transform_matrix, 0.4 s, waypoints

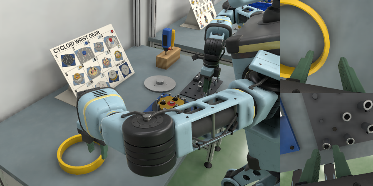R 296 -154 66, 0 0 -100, 0 -100 0, 24. L 458 430 67, 0 0 -100, -100 0 0, 47. Base. Camera 12 855 688, 46 -70 -54, -84 -54 0
right matrix: 1.000 -0.001 0.002 0.296 -0.001 -1.000 0.002 -0.154 0.002 -0.002 -1.000 0.066; gripper: 0.024
left matrix: -0.001 -1.000 0.005 0.458 -1.000 0.001 -0.001 0.430 0.001 -0.005 -1.000 0.067; gripper: 0.047
base: 0.000 0.000 0.000

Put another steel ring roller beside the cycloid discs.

right matrix: 1.000 -0.001 0.001 0.299 -0.001 -1.000 -0.002 -0.155 0.001 0.002 -1.000 0.042
left matrix: -0.001 -1.000 0.004 0.458 -1.000 0.001 -0.001 0.431 0.001 -0.004 -1.000 0.067
